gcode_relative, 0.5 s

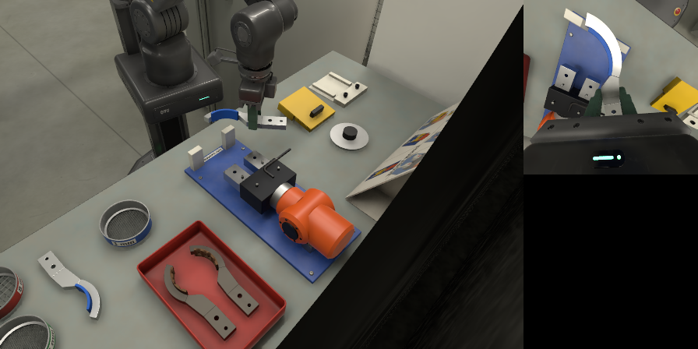R 483 57 142, 0 0 -100, -74 67 0, 30. Base. Camera 1059 -277 723, -55 34 -76, 51 86 2

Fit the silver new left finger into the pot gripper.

G91 G1 X8.9 Y-24.0 Z-5.6 A0.1 B0.1 C-26.2 S22.9
